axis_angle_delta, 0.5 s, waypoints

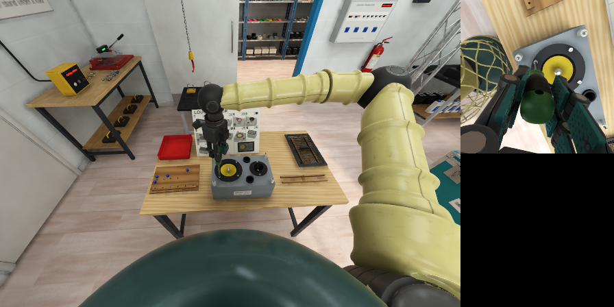R 554 7 318, 0 -1 -100, 78 -63 0, 31. Base. Head -5 48. Camera 129 -7 781, 67 -6 -74, -9 -100 0

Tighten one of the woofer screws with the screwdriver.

position: -0.4 -0.1 -0.1; rotation: 0.00 0.00 -1.00 60.2; gripper: 0.0
head: 0.1 0.0
